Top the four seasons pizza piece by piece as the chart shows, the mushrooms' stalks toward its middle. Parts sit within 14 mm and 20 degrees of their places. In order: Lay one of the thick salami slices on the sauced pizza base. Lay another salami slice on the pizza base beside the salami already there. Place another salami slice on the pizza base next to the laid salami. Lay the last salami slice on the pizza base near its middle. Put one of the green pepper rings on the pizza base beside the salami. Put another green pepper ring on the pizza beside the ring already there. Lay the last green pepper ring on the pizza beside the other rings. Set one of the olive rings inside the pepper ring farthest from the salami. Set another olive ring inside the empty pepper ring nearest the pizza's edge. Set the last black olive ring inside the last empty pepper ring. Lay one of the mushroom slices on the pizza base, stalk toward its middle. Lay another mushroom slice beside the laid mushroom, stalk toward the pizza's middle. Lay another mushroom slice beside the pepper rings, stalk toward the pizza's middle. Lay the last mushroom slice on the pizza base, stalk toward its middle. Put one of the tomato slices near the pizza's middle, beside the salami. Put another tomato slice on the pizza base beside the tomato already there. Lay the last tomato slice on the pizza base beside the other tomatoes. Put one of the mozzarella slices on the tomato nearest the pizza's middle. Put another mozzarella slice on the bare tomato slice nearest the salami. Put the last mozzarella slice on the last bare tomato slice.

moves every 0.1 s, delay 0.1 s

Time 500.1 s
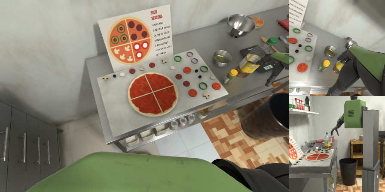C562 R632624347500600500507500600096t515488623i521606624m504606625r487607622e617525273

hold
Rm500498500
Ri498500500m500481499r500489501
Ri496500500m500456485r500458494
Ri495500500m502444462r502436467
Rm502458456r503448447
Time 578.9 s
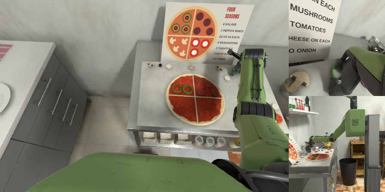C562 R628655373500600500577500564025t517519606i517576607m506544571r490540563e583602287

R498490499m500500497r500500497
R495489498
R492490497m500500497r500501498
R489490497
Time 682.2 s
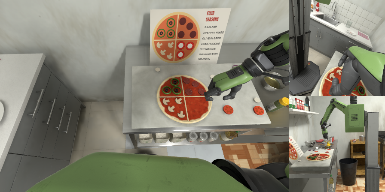C562 R567616309499598480400498494022t516521607i517573608m506544574r490540566e601509286

hold
R500502502503507500500
R498504506506514501500
R498505506507517501500
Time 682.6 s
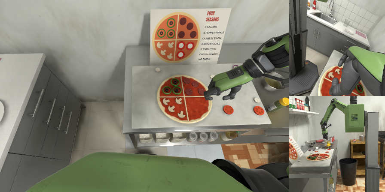C562 R567617310498598483400498501022t516521607i517573608m506544574r490540566e603510285

R499505507507517502500
R501505508507517502500
R502504510507517502500
R503504511507517502500
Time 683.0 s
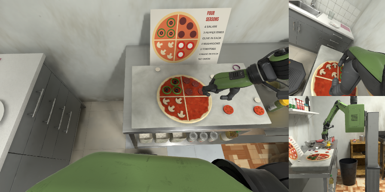C562 R567619314492600496405493530022t516521607i517573608m506544574r490540566e614516272

R504505511507517502500
R506505511507516501500
R508504511507516501500t500498500i499502500
R510503513507517502500
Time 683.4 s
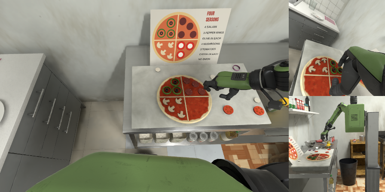C562 R569621319490599507414488549022t516521607i517573608m506544574r490540566e619521265

R512503513507517502500t500497500i499503500
R513502512507516502500
R514501513507516502500t500497500i500503500
R515501512507517501500
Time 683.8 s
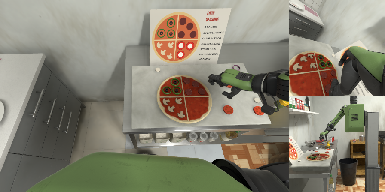C562 R576622326491597522432478569027t516518607i516576608m506544574r490540566e625533252

R515502511507517501500t499497502i499503502
R516501510507517502500t499497502
R517500510507517503500t499497503i499503504
R517500509506517502500t500497503
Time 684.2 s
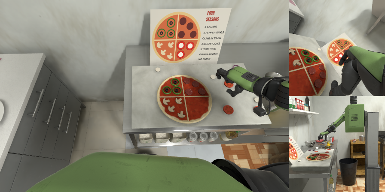C562 R582622330495595532450470581032t515514609i515579610m506544574r490540566e627541244

R517501508506517502500t500497505i500503505
R517500509506516503500
R518500509506517503500
R518501508506517503500t500499501
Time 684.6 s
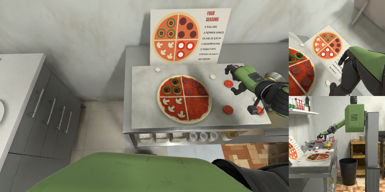C562 R590622335500591541473460588037t515511614i515583615m506544574r490540566e627554235

R517501508506517503500
R517501508505517503500
R517501508505517504500
R517502509504517504500
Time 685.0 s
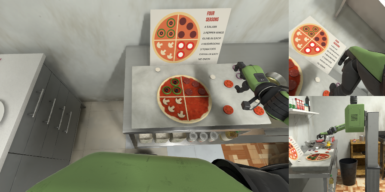C562 R600622339508587548502452588038t515510614i515583615m506544574r490540566e622574227

R517504510504517505500
R517506511503517505500
R516508512502518505500
R515509514501517506500
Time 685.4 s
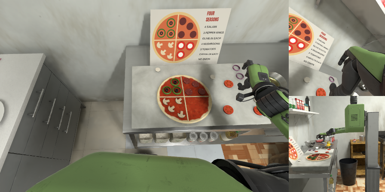C562 R608625343514586549529449581038t515510614i515583615m506544574r490540566e614592228

R514511515500517507500
R513515517498517507500
R512518518496516507500
R511521518494514507500
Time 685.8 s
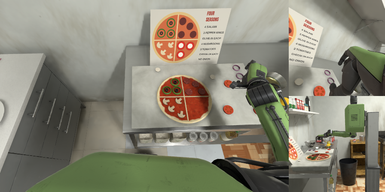C562 R613631349515588544551455573038t515510614i515583615m506544574r490540566e604605234

R509523517492513507500
R507523514491511507500
R505522512491508506500
R505521510491506505500
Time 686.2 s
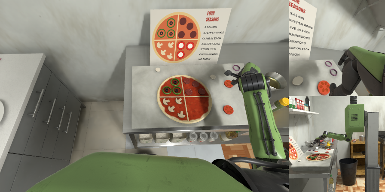C562 R616643356511595528569472567038t515510614i515583615m506544574r490540566e591615251

R505521508491505504500
R504520505492504504500
R502519503492503504500
R501518502493503503500
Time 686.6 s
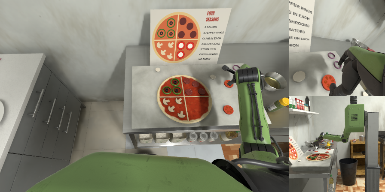C562 R617652358507598517574484565038t515510614i515583615m506544574r490540566e587616259

R501517502493502503500
R500515501494502503500
R500512501495501502500
R501511500496501502500
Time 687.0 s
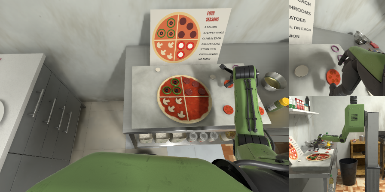C562 R617659358503600506577494564038t515510614i515583615m506544574r490540566e584616265

R500509500496501502500
R500507500497500501500
R500506500498500501500t500502497i500498497
R500504500t500504500i500497500m500500499r500500499
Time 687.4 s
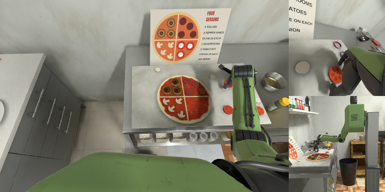C562 R617663358500600501577499563037t515511614i515582615m506544574r490540566e582615269

R500503499499500500500t500502497i500499497m499500500r500499500
R500503499t500502500i500498500m500500499r500500499
R500503500500499500500t500501496i500499495m500500501r500500501
Rt500501500i500499500m501500500r500501500
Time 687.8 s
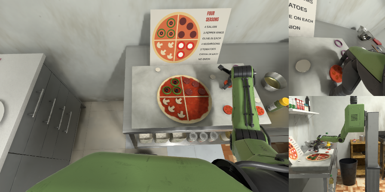C562 R617665358500600500577500564033t515514612i515580612m506544574r490540566e582615269

R499503500t500504499i500497499m500500497r500500497
Rt500504500i500497500r500500497
R500503499m500500497r500500497
Rm500500497r500500497
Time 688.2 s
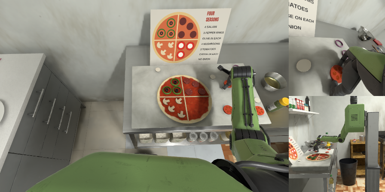C562 R617665358500600500577500564029t515516610i515577611m506544571r490540563e582615270

Rt500501499m500500497
Rm500500497r500500497
Rm500500497r500500497
Ri500499500m500500497
Rr500501498
Rm500501498
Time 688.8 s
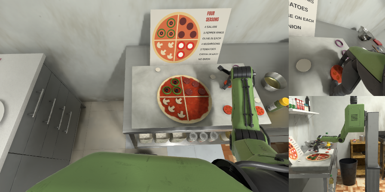C562 R617665358500600500577500564029t515516609i516577610m506544566r490541558e582615269

Rt501502500
Ri500499500r500501499
hold
hold
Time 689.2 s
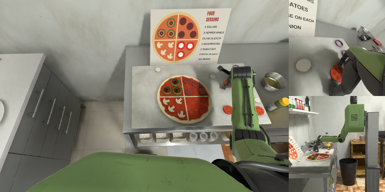C562 R617665358500600500577500564029t515517610i516577610m506545564r490542557e582615269

R500497500
R500494500500501500500
R499491499
R496490497500501500500i500498499
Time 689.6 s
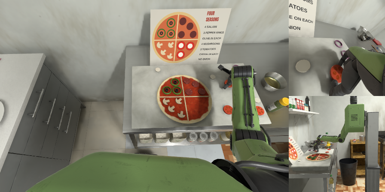C562 R617663358500600500577500563029t516517610i516577611m506545564r490542557e582615269

R494489496t499501499
R492489496
R489491494
R485493493500498500500t500502499
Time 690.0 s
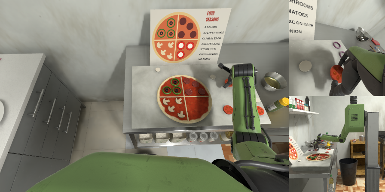C562 R614659356500600500578500563029t515517609i516577610m506545564r490542557e582616266

R482494492500497500500
R480495490500497500500
R479496490500496500500t501502500
R478498490499495500500i500498499
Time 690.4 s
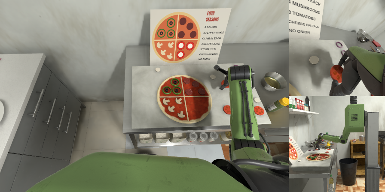C562 R607656352500600501575499566029t515517609i516577610m506545564r490542557e581618262

R477498489499494500500
R475498488500493500500
R473499486500492500500
R471499486501491500500
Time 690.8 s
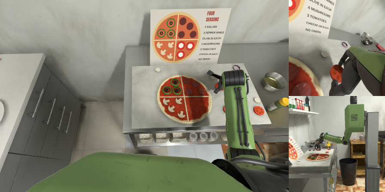C562 R595655346500600500567500575029t516517609i516577609m506545564r490542557e577623254

R470499487501490500500
R470499487501489500500
R470499487501489500500
R471499487501490500500
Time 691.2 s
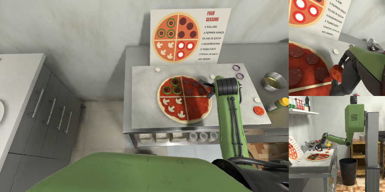C562 R582655340501600502554498584029t516517609i516577609m506545564r490542557e572626246

R473500487502490500500
R476502487502490499500
R479502488501491499500
R481501490501492499500
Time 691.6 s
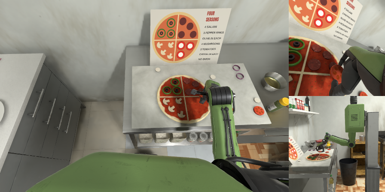C562 R572655334502600505541495591029t516517609i516577609m506545564r490542557e566628239

R482502491502493500500
R482503492502493500500
R484505492501493499500
R486506493501494499500
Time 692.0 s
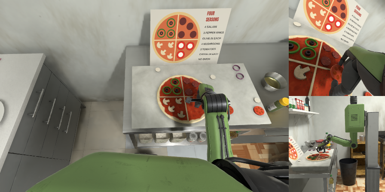C562 R565656331502600508530492595029t516517609i516577609m506545564r490542557e561630233

R489508494501496500500
R492509496501497500500
R495510498500498500500t499502499
R497509500500498500500
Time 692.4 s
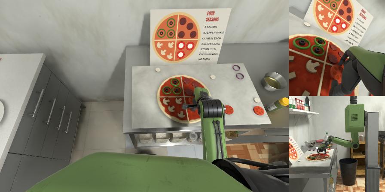C562 R561660329502600509525491596029t516517609i516577609m506545564r490542557e558630229

R499506501500499500500
R500504500t500502500
R500502500
hold
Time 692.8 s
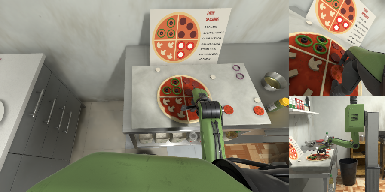C562 R561662329502600509524491597029t515517608i516577609m506545564r490542557e557630229

Rt501502500
hold
Rt500501500
R499498500i500499500
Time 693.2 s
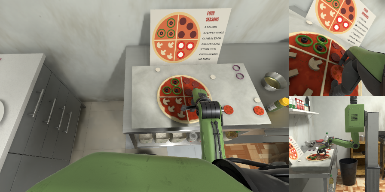C562 R561662329502600509524491597029t515517609i516577609m506545564r490542557e557630229

R499496500t499499501i500501501
R500494501t499499502i500502504
R500494501t499498504i500502505
R500496500
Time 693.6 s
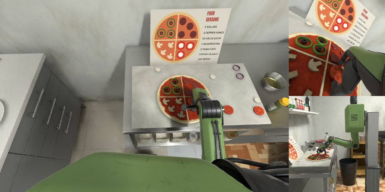C562 R561660329502600509524491597031t514515611i516579613m506545564r490542557e557630230

R500499500500500500500t500497502i499502501m500499504r500499504
Rt501497501i500503500m500500506r500499505
R500500500m500500506r500499505
R500499500i500502500m500500506r500499505
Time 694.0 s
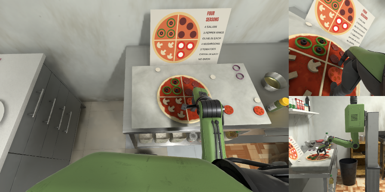C562 R561660329502600509524491597036t515512613i515582614m506544570r490541561e557630230

R501496500500501500500t500499500r500499504
R503492499t500499500
R507493498500503500500
R511495498500505500500m500500501r500500501
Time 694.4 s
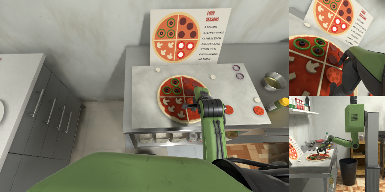C562 R562657329502600509526491596037t515511613i515582614m506544574r490540565e558630230

R515497498500506501500
R516497498499507501500
R519497498499508501500
R521497500500509501500
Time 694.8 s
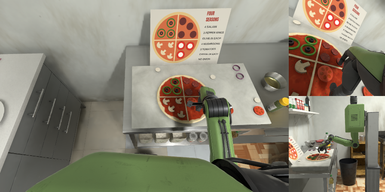C562 R570656328502600508537492592037t515511613i515582614m506544574r490540566e566628230

R522498499499510501500
R524498497499511501500
R526499496499512501500
R527500496498513501500
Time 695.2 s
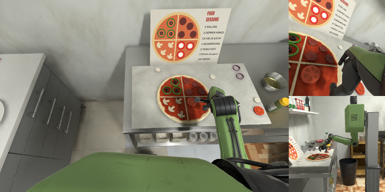C562 R578655327501600507550494586037t515511613i515582614m506544574r490540566e573626230

R529499496498515501500
R530498495499515501500
R529498496499515500500
R527499498499515500500
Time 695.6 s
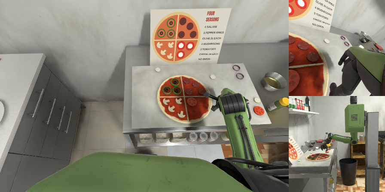C562 R591655325501600505568496573037t515511613i515582614m506544574r490540566e582622231

R525500498499515501500
R524500495499515501500
R524500495499515500500
R524501496499515500500
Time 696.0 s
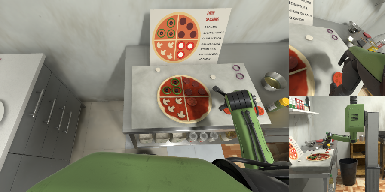C562 R602655323501600503583498555037t515511613i515582614m506544574r490540566e588619234

R523502497499515500500
R522501497499515500500
R521500497499516500500
R521500497499516500500
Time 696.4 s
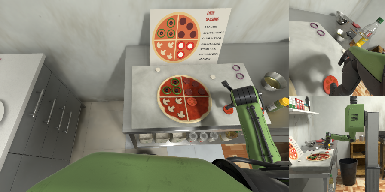C562 R611656322500600501594499534037t515511613i515582614m506544574r490540566e591617237

R520499497499515500500
R519498497499515500500
R519498497500515500500
R519500498500515500500
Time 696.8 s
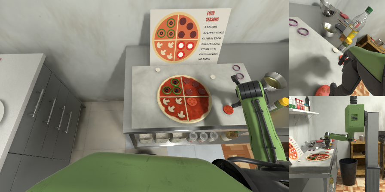C562 R621656321500600501600500508037t515511613i515582614m506544574r490540566e593615244

R520501497499515500500
R520501497500515500500
R519501497500515500500
R518501497500515500500
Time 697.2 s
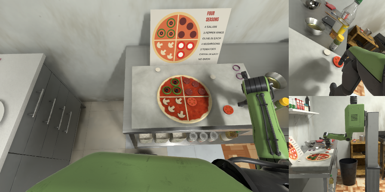C562 R629657320500600500599500485037t515511613i515582614m506544574r490540566e595613249

R518502497500515500500
R519502497500515500500
R519502497500514500500
R517503497500512500500
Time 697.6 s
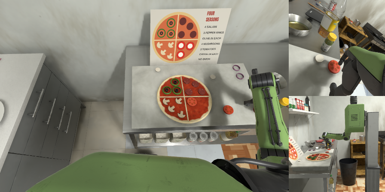C562 R638658319500600500593500463037t515511613i515582614m506544574r490540566e596610256

R514504497500509500500
R511505498500506500500
R508507498500501500500
R505508498500498500500
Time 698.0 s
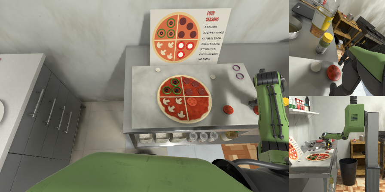C562 R642660318500600500589500454037t515511613i515582614m506544574r490540566e596609259

R503508498500496499500
R501507499501495499500t500501498i500499499
R500505500500496500500t500503500i500497500m500500499r500500499
R499504501500496500500t500501498i500499498m500499500r499500500
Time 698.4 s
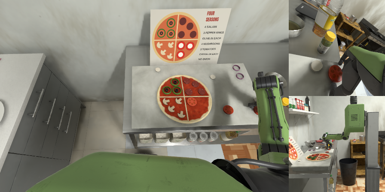C562 R644663317500600500591500459036t515512612i515582614m506544574r490540566e596610257

R499503501500497500500t500503500i500498500m500500499r500500499
R500503500500498500500t500501496i500499495m500500501r500500501
R500503499500498500500t500501500i500499500m500500499r501500500
R499502499500498500500t500503499i500497499m500500497r500500497
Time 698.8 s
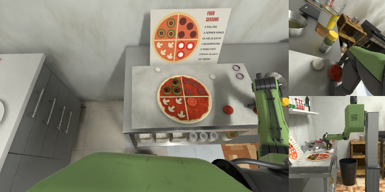C562 R644665318500600500593500463032t515514610i515579611m506544574r490540566e596610256

R499501500500498500500t500504500i500497500r500500497
R499502500m500500497r500500497
Rm500500497r500500497
Rm500500497
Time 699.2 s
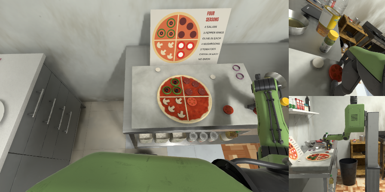C562 R644665317500600500594500465029t515517610i515578611m506544570r490540562e596610255

Rm500500497r500500497
Rm500500497r500501497
Rm500500497
hold
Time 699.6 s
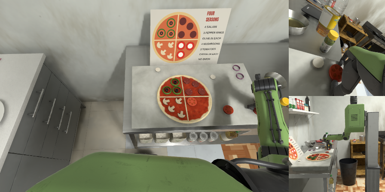C562 R644665317500600500594500465029t515517610i515578611m506544566r490541558e596610255

Rm500501498r500501499
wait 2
R500498500500502500500
R499495500500505500500
R499491501500507500500
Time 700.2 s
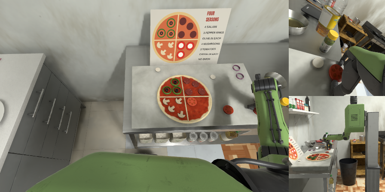C562 R643665317500600500593500463029t515517610i515578611m506545564r490542558e596610256

R497489501500506500500
R493489501500503500500
R489489501500500500500
R486491501500495500500
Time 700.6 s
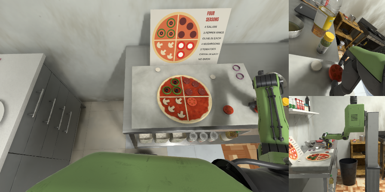C562 R641660318500600500590500457029t515517610i515578611m506545564r490542558e596610257

R484493501500490500500
R482495502500487500500
R481496504500485501500
R480497504500484501500
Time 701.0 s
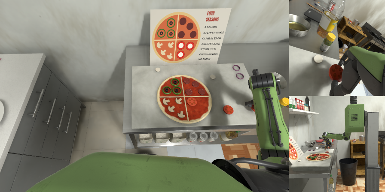C562 R634657319501600500596499472029t515517610i515578611m506545564r490542558e595612251

R481497503500484500500
R481498503500485500500
R480498503500485501500
R480498504500484501500
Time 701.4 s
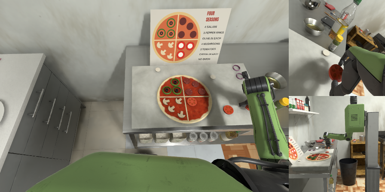C562 R627656320501600500600499493029t515517610i515578611m506545564r490542558e595613247

R480498505500484500500
R480499505500485500500
R479500505500485501500
R478500504501484500500
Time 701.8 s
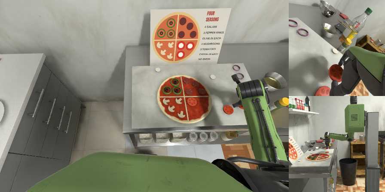C562 R618655321500600500599500517029t515517610i515578611m506545564r490542558e593615242

R478500503501484500500
R477500503500484500500
R477500503500485500500
R477500503501485500500
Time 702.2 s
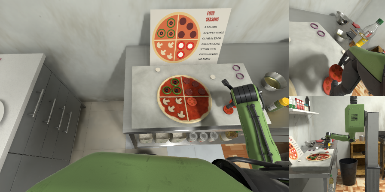C562 R609655323500600500592499540029t515517610i515578611m506545564r490542558e590617238

R476500504501484500500
R475500504501484500500
R475499504501485500500
R474500503501485499500
